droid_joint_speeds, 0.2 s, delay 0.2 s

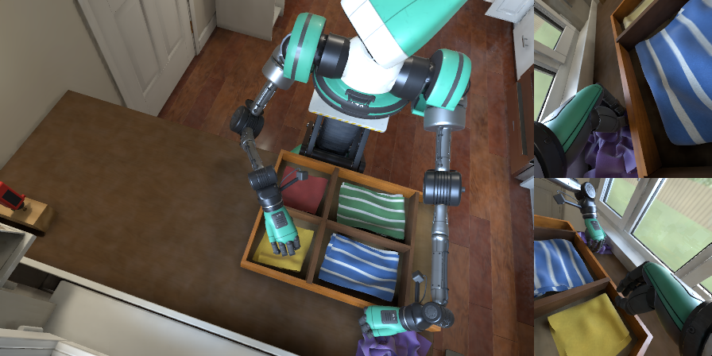R joints 39 23 -21 106 49 -70 -1, 575 -69 868, 11 29 -95, 79 55 26, 6, tips 15 37 124, 21 58 125, 4 57 125, -12 58 122, -28 60 109. L joints 75 13 -22 24 62 -76 -91, 686 213 749, 11 3 -99, -20 98 0, 0, tips 14 -39 125, 18 -50 125, 3 -48 126, -12 -47 122, -28 -49 109. Torso joints 189. Base. Camera 873 -117 1764, -47 -8 -88, -30 95 7

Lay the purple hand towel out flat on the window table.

[0.00, 0.00, 0.00, 0.00, 0.00, 0.00, 0.00, 0.94, 0.000, 0.000, 0.000, 0.000, 0.000, 0.000, 0.000, 0.000, 0.000, 0.000, 0.000, 0.000, 0.000, 0.000, 0.000, -0.08, 0.00, -0.01, 0.21, -0.02, -0.03, 0.15, 1.00, 0.000, 0.000, 0.000, 0.000, 0.000, 0.000, 0.000, 0.000, 0.000, 0.000, 0.000, 0.000, 0.000, 0.000, 0.000, 0.000, 0.000, 0.000, 0.00]
